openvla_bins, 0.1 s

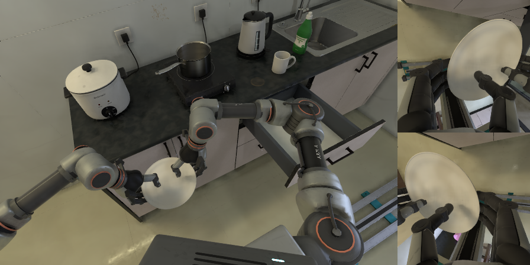R -45 143 759, -25 71 66, 86 -14 48, 41, tips 0 -30 145, 23 29 147, 0 29 147, -23 28 147. L -171 199 731, 42 41 81, 79 -60 -11, 40, tips 0 30 145, 23 -28 146, 0 -29 147, -23 -28 147. Base. Camera 1605, -9 -61 -79

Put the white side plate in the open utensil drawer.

128 128 128 128 128 128 74 128 128 128 128 128 128 128 128 128 128 128 128 128 128 128 128 128 128 75 128 128 128 128 128 128 128 128 128 128 128 128 128 125 128
